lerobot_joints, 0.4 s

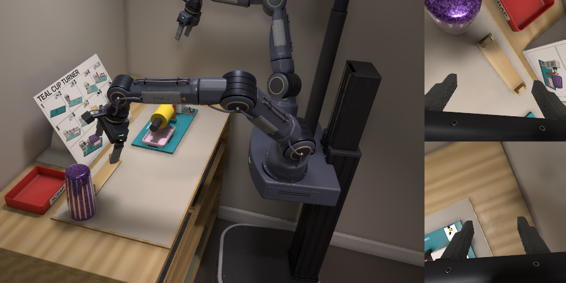R joints 39 17 36 72 -38 73 23, 518 -443 302, 30 -16 -94, -47 -88 0, 60. L joints 18 41 21 59 -25 66 39, 646 315 189, 29 -14 -95, 59 -75 29, 104. Torso joints 530. Base. Camera 313 1292 892, 1 -84 -55, -99 -7 9
{"right_j1.pos": 39.5, "right_j2.pos": 17.5, "right_j3.pos": 36.1, "right_j4.pos": 71.6, "right_j5.pos": -37.7, "right_j6.pos": 73.4, "right_j7.pos": 22.5, "right_grip.pos": 55, "left_j1.pos": 18.4, "left_j2.pos": 40.5, "left_j3.pos": 20.7, "left_j4.pos": 58.6, "left_j5.pos": -25.4, "left_j6.pos": 65.8, "left_j7.pos": 39.2, "left_grip.pos": 95, "t1.pos": 530.1, "forward.pos": 0.0, "left.pos": 0.0, "turn_left.pos": 0.0}

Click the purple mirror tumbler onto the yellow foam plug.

{"right_j1.pos": 39.5, "right_j2.pos": 17.5, "right_j3.pos": 36.1, "right_j4.pos": 71.6, "right_j5.pos": -37.7, "right_j6.pos": 73.4, "right_j7.pos": 22.5, "right_grip.pos": 55, "left_j1.pos": 14.4, "left_j2.pos": 43.8, "left_j3.pos": 12.0, "left_j4.pos": 48.6, "left_j5.pos": -39.6, "left_j6.pos": 64.2, "left_j7.pos": 31.3, "left_grip.pos": 95, "t1.pos": 530.1, "forward.pos": 0.0, "left.pos": 0.0, "turn_left.pos": 0.0}
